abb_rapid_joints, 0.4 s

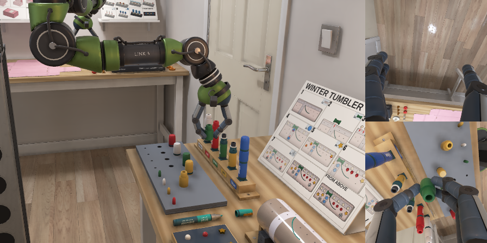R joints 5 -8 99 -12 -57 -160, 461 -271 134, -6 2 -100, -93 37 6, 16, tips 0 -17 144, 12 17 146, -12 16 146. L joints 65 32 64 -38 -110 -74, 253 741 238, 0 0 -100, -100 0 0, 126, tips 0 75 145, 12 -74 147, -12 -74 147. Torso joints 841. Base. Camera 22 -1178 519, 34 88 -33, 93 -36 2
T_ROB_R: MoveAbsJ [5.2,-8.0,99.4,-11.5,-56.7,-160.5], vmax, fine, tool0;
T_ROB_R: g_MoveTo 16.0;
T_ROB_R: Set_thumb [0.0,-16.7,144.2];
T_ROB_R: Set_index [11.5,16.8,145.9];
T_ROB_R: Set_middle [-11.5,15.9,145.9];
T_ROB_L: MoveAbsJ [64.9,31.6,63.8,-38.3,-110.1,-73.8], vmax, fine, tool0;
T_ROB_L: g_MoveTo 126.1;
T_ROB_L: Set_thumb [0.0,75.2,145.4];
T_ROB_L: Set_index [11.5,-74.1,146.5];
T_ROB_L: Set_middle [-11.5,-74.1,146.5];
Set_torso [841.5];
Set_base [0.0,0.0,0.0];

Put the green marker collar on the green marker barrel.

T_ROB_R: MoveAbsJ [0.8,-0.9,92.5,-7.5,-56.2,-166.6], vmax, fine, tool0;
T_ROB_R: g_MoveTo 1.2;
T_ROB_R: Set_thumb [0.0,-7.7,140.8];
T_ROB_R: Set_index [11.5,8.4,142.8];
T_ROB_R: Set_middle [-11.5,7.9,143.0];
T_ROB_L: MoveAbsJ [65.0,31.6,63.9,-38.3,-110.1,-73.8], vmax, fine, tool0;
Set_base [0.0,0.1,0.0];
